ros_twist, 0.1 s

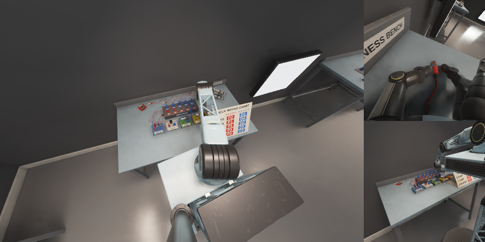R 806 -624 860, -2 -88 -47, -96 -11 25, 20, tips 0 8 162, 30 126 155, 0 52 180, -30 125 156. Camera 4 176 1890, 49 -21 -85, -40 -92 0

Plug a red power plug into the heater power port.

twist: {linear: {x: -0.004, y: 0.006, z: -0.004}, angular: {x: 0.00, y: 0.00, z: 0.00}}
gripper: {position: 0.021}
thumb: {thumb_x: 0.000, thumb_y: 0.000, thumb_z: 0.000}
index: {index_x: 0.000, index_y: 0.000, index_z: 0.000}
middle: {middle_x: 0.000, middle_y: 0.000, middle_z: 0.000}
ring: {ring_x: 0.000, ring_y: 0.000, ring_z: 0.000}
